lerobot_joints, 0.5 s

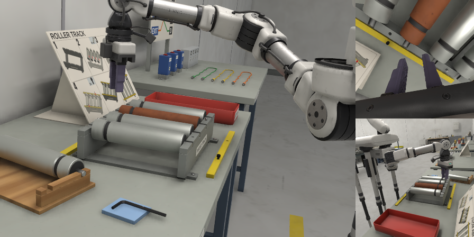R joints 56 111 -86 82 -71 97 -20, 788 -125 150, 1 -1 -100, -74 67 -2, 26. Torso joints 528. Base. Camera 353 880 377, 24 -93 -27, -96 -27 9
{"j1.pos": 56.2, "j2.pos": 111.0, "j3.pos": -85.8, "j4.pos": 82.1, "j5.pos": -70.6, "j6.pos": 96.7, "j7.pos": -19.9, "grip.pos": 24, "t1.pos": 527.6, "forward.pos": 0.0, "left.pos": 0.0, "turn_left.pos": 0.0}

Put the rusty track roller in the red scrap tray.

{"j1.pos": 66.2, "j2.pos": 112.7, "j3.pos": -83.7, "j4.pos": 92.9, "j5.pos": -67.4, "j6.pos": 94.7, "j7.pos": 25.1, "grip.pos": 24, "t1.pos": 527.5, "forward.pos": 0.1, "left.pos": 0.0, "turn_left.pos": 0.0}
